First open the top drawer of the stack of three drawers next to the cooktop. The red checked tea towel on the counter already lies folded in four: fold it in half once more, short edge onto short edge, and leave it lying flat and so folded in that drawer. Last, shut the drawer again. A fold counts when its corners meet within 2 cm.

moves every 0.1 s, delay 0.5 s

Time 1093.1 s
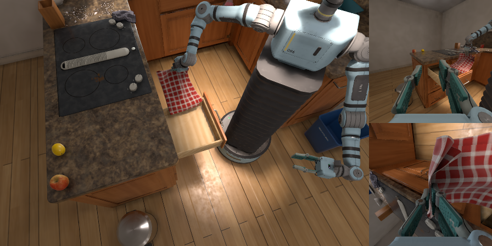C564 R482751471459580544525556421003e526669489 L626723309403500523523500597039e688703353

R495498517505500502500
R495498516505500502500
R497499510504500501500
hold
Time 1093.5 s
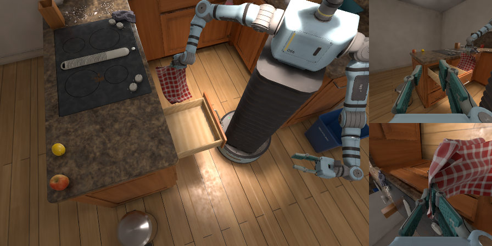C564 R479750479456575551524564427003e526667490 L626723309403500523523500597039e688703353

hold
hold
hold
hold
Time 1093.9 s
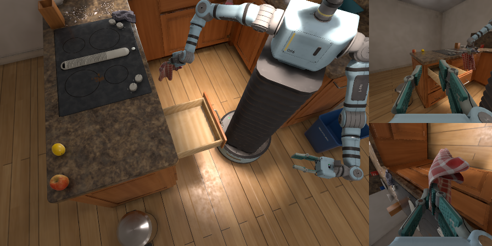C564 R477749485455571555523568431003e526667490 L626723309403500523523500597039e688703353

hold
hold
hold
hold
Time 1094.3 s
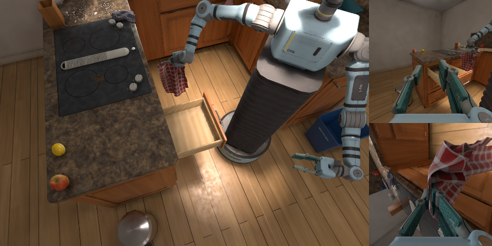C564 R477749486455570555522569431003e527668491 L626723309403500523523500597039e688703353

hold
hold
hold
hold
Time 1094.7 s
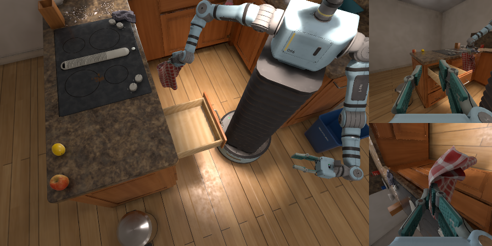C564 R477750486455570555522569431003e527668491 L626723309403500523523500597039e688703353

hold
hold
hold
hold
